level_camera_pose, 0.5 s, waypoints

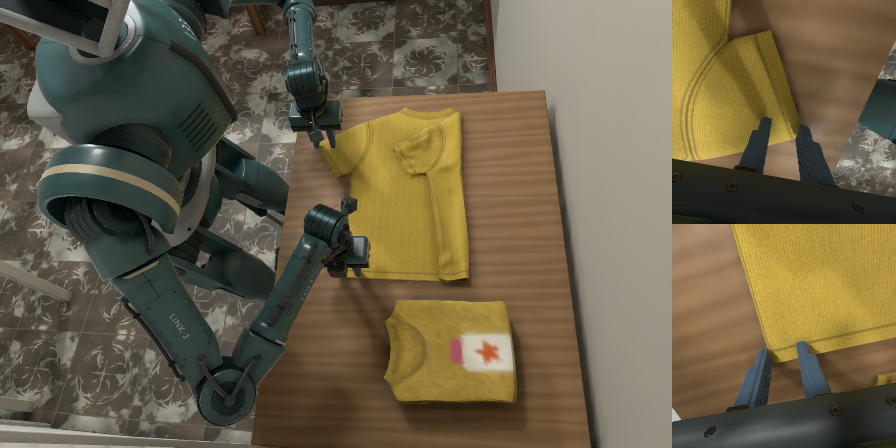R -121 901 340, 4 100 -1, 100 -4 -9, 29. L -173 899 665, 1 100 0, -100 1 9, 28. Base. Camera 921, -14 89 44, 99 16 0
R470725335504600499600496491029 L457725416501600500400501509028 B500500500

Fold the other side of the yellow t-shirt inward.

R470726335 L457726416
